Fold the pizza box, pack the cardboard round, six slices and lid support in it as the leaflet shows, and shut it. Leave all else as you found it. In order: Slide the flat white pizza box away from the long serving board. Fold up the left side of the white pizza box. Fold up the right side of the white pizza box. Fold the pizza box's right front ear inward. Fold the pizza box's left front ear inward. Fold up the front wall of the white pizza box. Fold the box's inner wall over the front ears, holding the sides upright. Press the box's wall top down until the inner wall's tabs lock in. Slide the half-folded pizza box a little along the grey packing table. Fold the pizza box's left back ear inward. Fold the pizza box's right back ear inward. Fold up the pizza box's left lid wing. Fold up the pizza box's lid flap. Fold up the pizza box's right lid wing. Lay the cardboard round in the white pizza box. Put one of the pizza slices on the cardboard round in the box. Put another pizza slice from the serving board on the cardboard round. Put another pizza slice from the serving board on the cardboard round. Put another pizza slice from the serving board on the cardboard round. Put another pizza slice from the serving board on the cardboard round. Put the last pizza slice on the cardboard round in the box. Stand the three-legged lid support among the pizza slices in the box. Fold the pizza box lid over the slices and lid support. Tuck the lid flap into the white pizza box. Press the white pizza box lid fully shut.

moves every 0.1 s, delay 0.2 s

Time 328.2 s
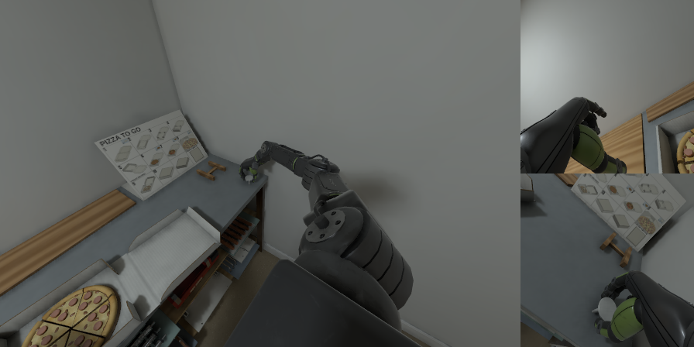C540 R488651417500600500411500545034t516522624i524569625m506572625r490541562l479540556e546585345 L374612230433571524566571476057t515502625i515404626m506456574r490460566l479461560e405577140 E445540

R500482499m500498500 L498500497498504499500
R501466498i500499500 L493501494495509498500
R499456495m500497500 L491502492494513497500
R495455491 L492502492493514496500
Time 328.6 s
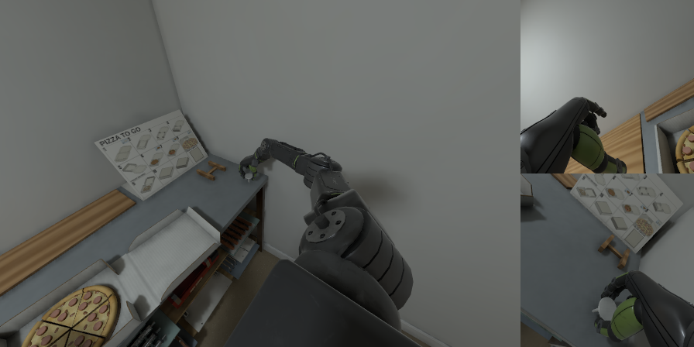C540 R488644417500600500411500545033t516522624i524569625m506572625r490541562l479540556e549581345 L373613230436572525566569469057t515502625i515404626m506456574r490460566l479461560e407574136 E445540

R486465481500501500500e514481501 L492502492493514496500
R475479467 L491503492493514497500
R469491458499502500500t499501499m500498499r500499501 L492503493493514497500
R467496455l500499501 L492503493493514496500
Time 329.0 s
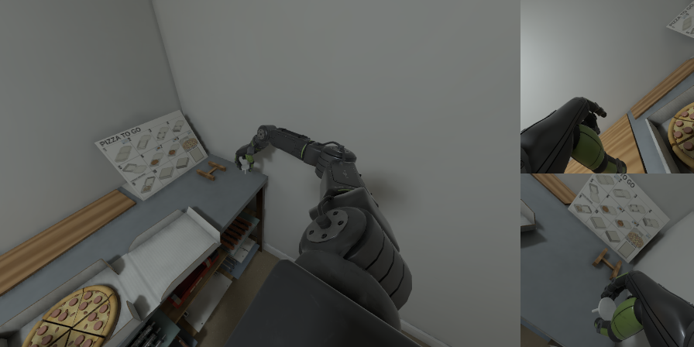C540 R481629409501600501411500545033t516522624i524568625m506572626r490541562l479540556e556574346 L369615227446579529560561448057t515502625i515404626m506456574r490460566l479461560e412565128 E445540

R468499455500502500500t499501500r500499502 L492502493493513496500
R468500455500502501500t500503500 L492502493493513497500
R468501456499502501500i500501500r500501500 L492502493493514497500
R468500457499502500500l501500499 L491502492493514496500
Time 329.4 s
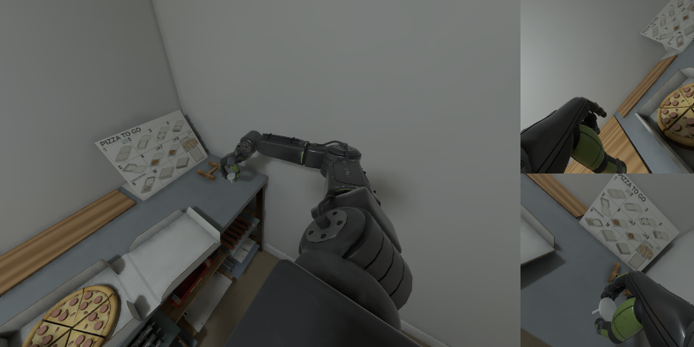C540 R467629389500600501412500548031t515523624i524568625m506570625r490540563l478539557e557574346 L366617225456585530551551430057t515502625i515404626m506456574r490460566l479461560e416560124 E445540

R472498463500502500500 L493502494494512496500
R478498470i500501500 L495501496495510498500
R483499475t500499500 L496500496496508498500
R485499477499501500500r500499501l500500501 L497500497497507498500
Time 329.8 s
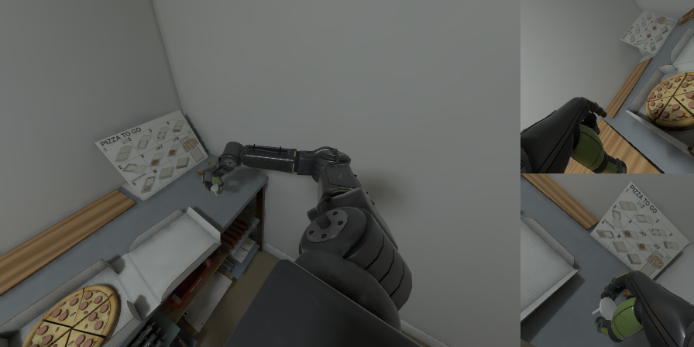C540 R455629373500600501414500550030t515524624i524569625m506570625r490541563l479539556e551579346 L363618222466590529539541418057t515502625i515404626m506456574r490460566l479461560e417559123 E445540

R485499478i500501500 L497501497496507499500
R485500478500501500500m500501500 L497501496496507499500
R485500479l500500501e485506501 L496501496496507498500
R484499478500501501500t500502500i500499500m500499500 L496501497496507498500
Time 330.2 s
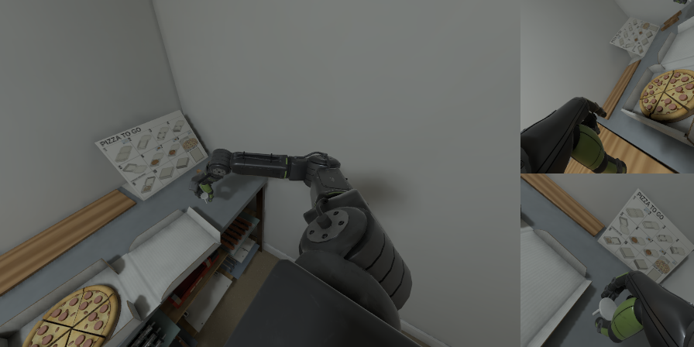C540 R448629363501600500414500552032t515523624i524570625m506570625r490540564l479539557e545583346 L361619221471592527531536412057t515502625i515404626m506456574r490460566l479461560e416558124 E445540

R478499469500502500500m500499500r500500499l500500499 L496501496495510498500
R472500460500502500500 L494502495493513497500
R468500457500502500500 L493503495493514496500
R468500457 L492502495493514496500
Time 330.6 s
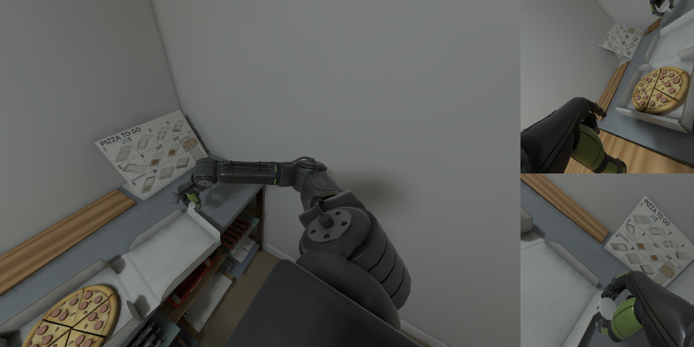C540 R436629347500600500416500554029t515525624i524569625m506570625r491540563l479539557e535588345 L358620219480595522516526405057t515502625i515404626m506456574r490460566l479461560e413558126 E445540

R468501455500502500500t500499500i500501500 L492502495493514497500e486500515
R468500455m500501500 L493502495493514497500e485498517
R469499456500502500500r499500501l500500501 L493501495493514497500
R470499457500502500500t500499500 L494501495492514497500
